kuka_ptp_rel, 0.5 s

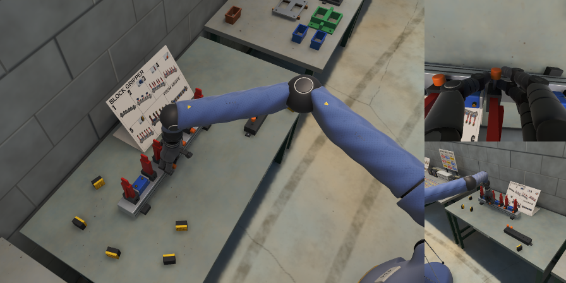R joints 94 10 -109 65 -70 7 38, 969 3 102, 11 3 -99, -30 95 0, 13, tips 0 -19 176, 15 19 178, -15 13 178. Torso joints 728. Base. Camera 299 433 1379, 41 -41 -82, -70 -71 0

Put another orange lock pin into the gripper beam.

GRIP(18.4)
SET_thumb({thumb_x 0.0, thumb_y -14.8, thumb_z 4.6})
SET_index({index_x 0.0, index_y 13.7, index_z 3.9})
SET_middle({middle_x 0.0, middle_y 11.1, middle_z 3.3})
